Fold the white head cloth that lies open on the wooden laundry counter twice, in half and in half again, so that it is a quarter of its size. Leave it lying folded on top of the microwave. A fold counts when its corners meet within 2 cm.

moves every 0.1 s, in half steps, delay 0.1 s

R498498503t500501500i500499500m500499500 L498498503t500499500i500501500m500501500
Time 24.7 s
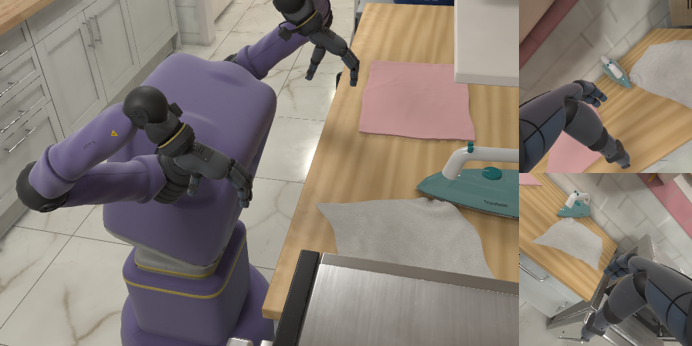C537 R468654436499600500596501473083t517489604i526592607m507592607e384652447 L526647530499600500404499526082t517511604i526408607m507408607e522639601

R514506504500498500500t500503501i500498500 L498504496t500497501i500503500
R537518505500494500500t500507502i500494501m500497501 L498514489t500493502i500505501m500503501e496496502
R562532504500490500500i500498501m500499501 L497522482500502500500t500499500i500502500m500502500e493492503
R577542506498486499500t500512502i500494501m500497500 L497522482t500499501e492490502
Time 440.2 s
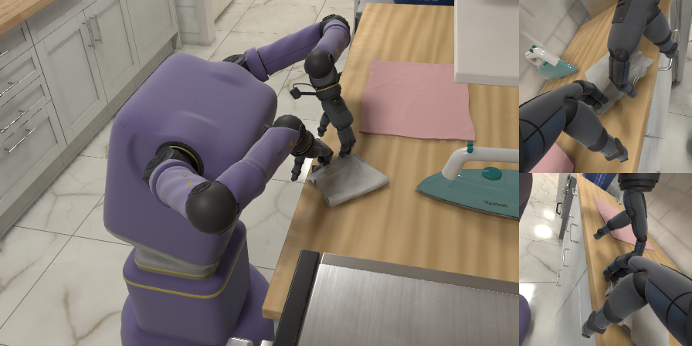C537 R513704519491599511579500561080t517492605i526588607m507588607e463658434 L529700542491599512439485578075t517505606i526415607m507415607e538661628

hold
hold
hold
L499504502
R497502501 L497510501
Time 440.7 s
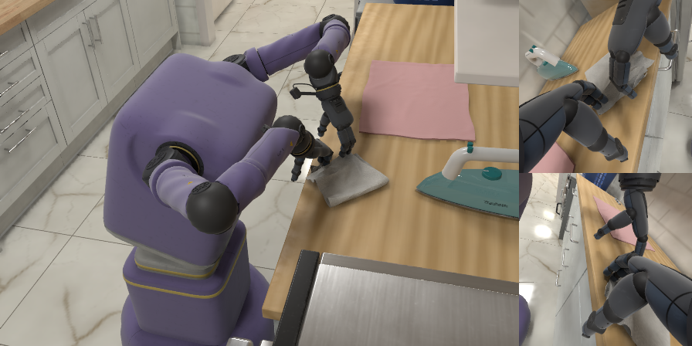C537 R513705519491599511579500561080t517492605i526588607m507588607e463658434 L529700542491599512439485578075t517505606i526415607m507415607e538661628

Rm500499500 L497510501
L499506502
L499502502
hold
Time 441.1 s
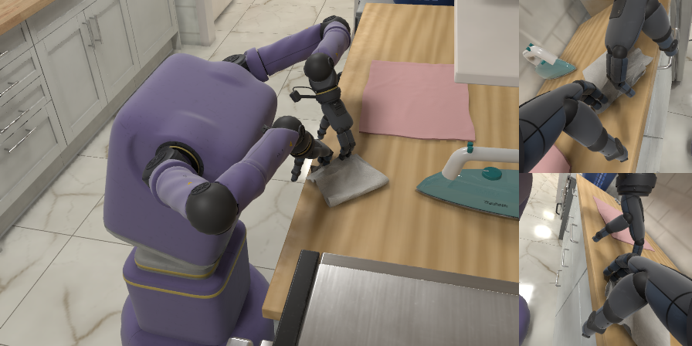C537 R513705519491599512579500561081t517493605i526589607m507589607e463658434 L529702542491599512439485578075t517505606i526415607m507415607e538662628

hold
L499500502
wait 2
Rm500498500 L496500502
R499502502
L499500502
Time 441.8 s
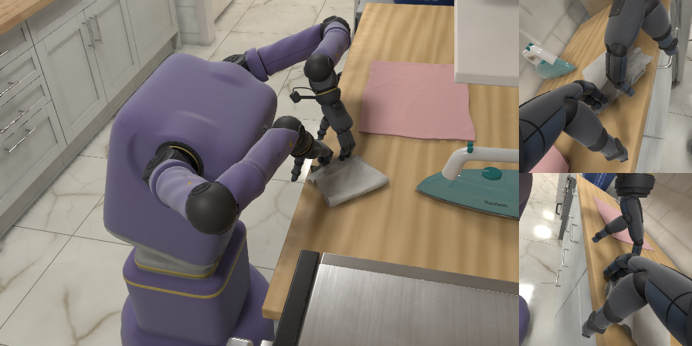C537 R513705519491599512579500561080t517493605i526588606m507588606e463658434 L529702542491599512439485578075t517505606i526415606m507415606e538662628

L499502502
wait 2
L499500502
L501500503
L503500507
L505500508
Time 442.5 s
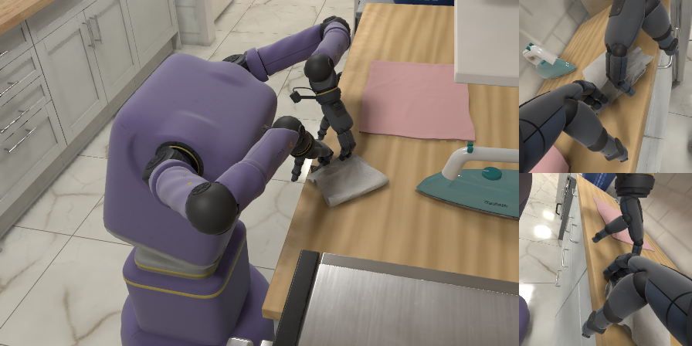C537 R513705519491599512579499561080t517493605i526588606m507588606e463658434 L530702542491599512439485578075t517505606i526415606m507415606e538663628

L506502509
L507500507
L507500507
L508502510
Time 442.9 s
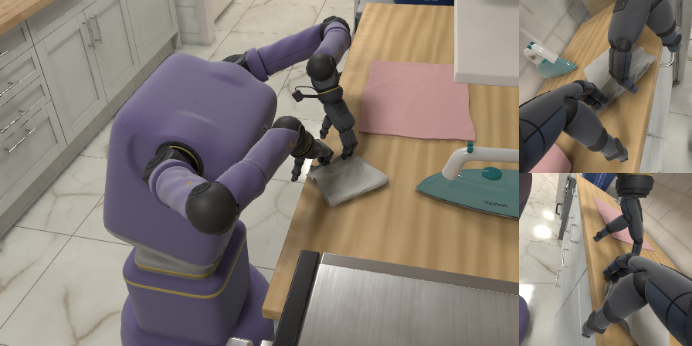C537 R513705519491599512579500561080t517493605i526588606m507588606e463658434 L531702543491599512439485578075t517505606i526415606m507415606e538663630

L508500510i500500501
L506500509
L507500507
L506502509
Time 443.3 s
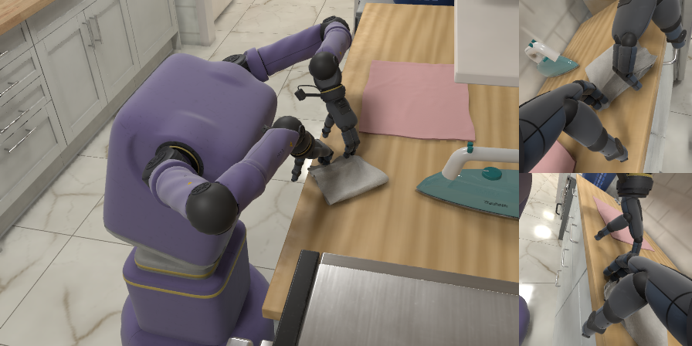C537 R513705519491599512579500561080t517493605i526588606m507588606e463658434 L533702544491599511439485578075t517505606i526415607m507415607e538664631

Rm500498500 L508500510
hold
L502500504
hold
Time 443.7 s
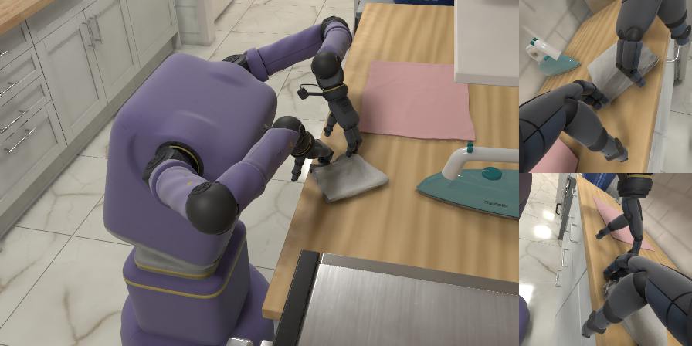C537 R513705519491599512579500561080t517493605i526588606m507588606e463658434 L534702545491599511439485578075t517505606i526415607m507415607e538664633

Rm500497501
Li500499500
R499492502
R497482501
R496472502m500498500
R493468507m500501500
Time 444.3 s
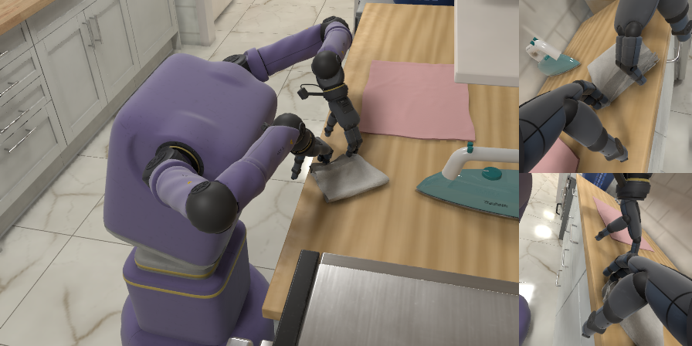C537 R513703519491599511579500561079t517493605i526587607m507587607e463658434 L534702545491599511439485578075t517505606i526414607m507414607e538664633

R487466506
R481464497
R467468484 L499500502i500501500
R447480471 Li500501500
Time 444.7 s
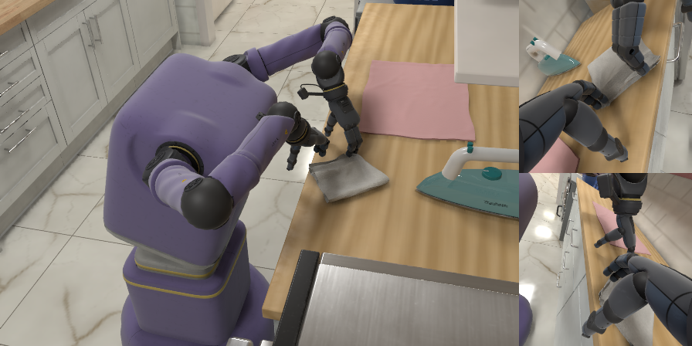C537 R509695518491599511579500561080t517493605i526588607m507588607e459656433 L534702546491599511439485578075t517505606i526414607m507414607e538664633

R448490474
R473496487
hold
hold
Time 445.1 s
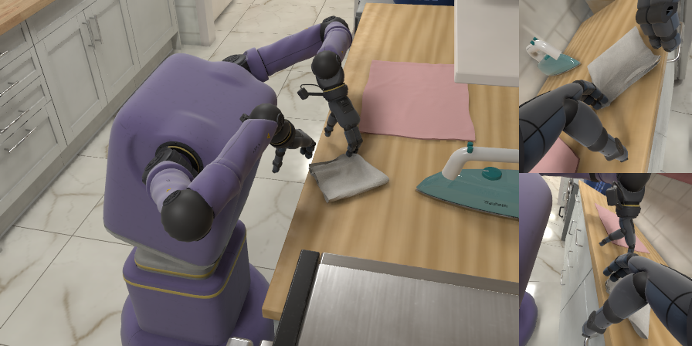C537 R502694514491599511579500561080t517493605i526588607m507588607e453658429 L534702546491599512439485578075t517505606i526415606m507415606e538664633

hold
R494504506e499494502
R489508510
R487510513
